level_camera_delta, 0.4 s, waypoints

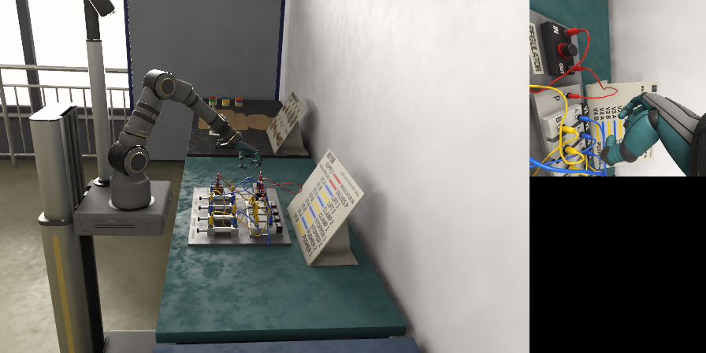R -13 644 1600, 23 79 -57, 93 0 36, 20, tips 13 16 91, 14 62 91, 5 37 63. Base. Camera 832, 2 39 92, 100 -6 0

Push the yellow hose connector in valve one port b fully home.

R490432515500500500501t500500500i500500500m500500500 B500500500
